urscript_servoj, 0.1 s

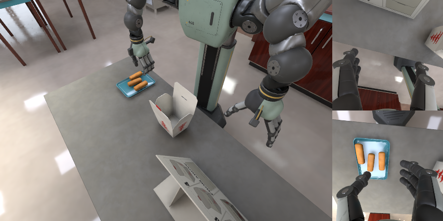R joints 125 28 -114 116 -71 25 87, 460 -118 992, -1 0 -100, 3 100 0, 68, tips 0 -49 145, 23 37 146, 0 37 146, -23 37 146. L joints -24 143 12 94 -61 44 -146, 517 449 1069, 0 0 -100, 0 -100 0, 126, tips 0 76 145, 23 -74 147, 0 -74 147, -23 -74 147. Torso joints 677. Base. Camera 902 453 1531, -45 -43 -79, -65 76 -4
servoj([2.1902, 0.4964, -1.9885, 2.0313, -1.2362, 0.4398, 1.5226]) # right
rq_move(117) # right
set_thumb([0.000, -0.049, 0.145]) # right
set_index([0.023, 0.037, 0.146]) # right
set_middle([0.000, 0.037, 0.146]) # right
set_ring([-0.023, 0.037, 0.146]) # right
servoj([-0.4243, 2.4878, 0.2044, 1.6466, -1.0656, 0.7745, -2.5504]) # left
rq_move(0) # left
set_thumb([0.000, 0.076, 0.145]) # left
set_index([0.023, -0.074, 0.147]) # left
set_middle([0.000, -0.074, 0.147]) # left
set_ring([-0.023, -0.074, 0.147]) # left
set_torso([0.677])
set_base([0.000, 0.000, 0.0000])

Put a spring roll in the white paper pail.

servoj([2.1637, 0.5121, -2.0108, 2.0257, -1.2317, 0.3962, 1.5345]) # right
rq_move(154) # right
set_thumb([0.000, -0.039, 0.145]) # right
set_index([0.023, 0.028, 0.146]) # right
set_middle([0.000, 0.028, 0.146]) # right
set_ring([-0.023, 0.028, 0.146]) # right
